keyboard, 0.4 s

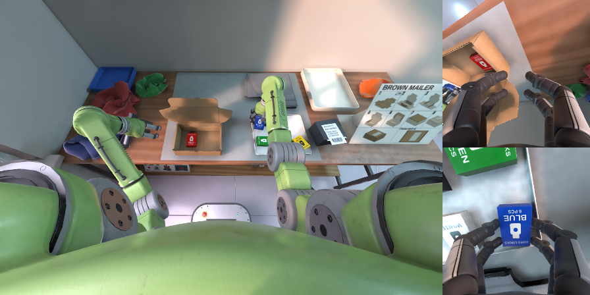R 216 700 508, 1 100 5, -98 0 22, 48, tips 18 -33 147, 18 31 147, -18 32 147, -18 -33 147. L -306 575 371, 25 86 45, -90 4 43, 29, tips 18 23 147, 18 -23 147, -18 -23 147, -18 22 147. Base. Head 0 64. Camera 724, 0 90 44, 100 0 0

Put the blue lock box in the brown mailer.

R> x17 thumb 0 10 -3 index 0 -15 -5 middle 0 -16 -4 ring 0 15 -4
